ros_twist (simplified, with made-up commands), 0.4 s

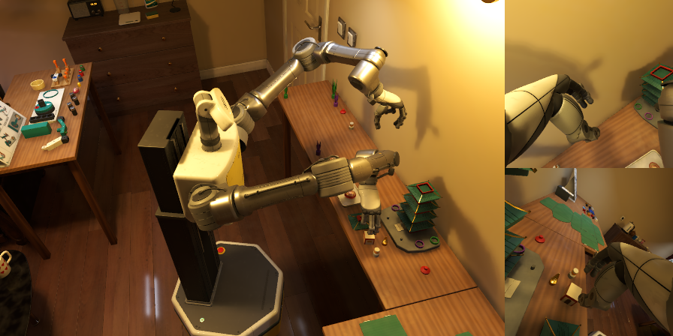R 611 -49 871, 1 -17 -98, 8 -98 17, 45, tips 14 20 134, 26 82 136, 7 82 136, -11 44 72. L 654 225 1112, 2 -1 -100, -96 -29 -1, 51, tips 13 -17 134, 26 -84 136, 7 -84 135, -11 -43 71. Base. Camera 425 -972 1995, -17 71 -68, 98 17 -8

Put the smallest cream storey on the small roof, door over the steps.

right_twist: {linear: {x: 0.003, y: 0.004, z: -0.010}, angular: {x: 0.00, y: 0.01, z: -0.01}}
right_gripper: {position: 0.046}
right_thumb: {thumb_x: 0.000, thumb_y: 0.000, thumb_z: 0.000}
right_index: {index_x: 0.000, index_y: 0.000, index_z: 0.000}
right_middle: {middle_x: 0.000, middle_y: 0.000, middle_z: 0.000}
right_ring: {ring_x: 0.000, ring_y: 0.000, ring_z: 0.000}
left_twist: {linear: {x: -0.040, y: 0.056, z: 0.026}, angular: {x: 0.03, y: 0.02, z: -0.02}}
left_gripper: {position: 0.051}
left_thumb: {thumb_x: 0.000, thumb_y: 0.000, thumb_z: 0.000}
left_index: {index_x: 0.000, index_y: 0.000, index_z: 0.000}
left_middle: {middle_x: 0.000, middle_y: 0.000, middle_z: 0.000}
left_ring: {ring_x: 0.000, ring_y: 0.000, ring_z: 0.000}
cmd_vel: {linear: {x: 0.000, y: 0.000}, angular: {z: 0.000}}
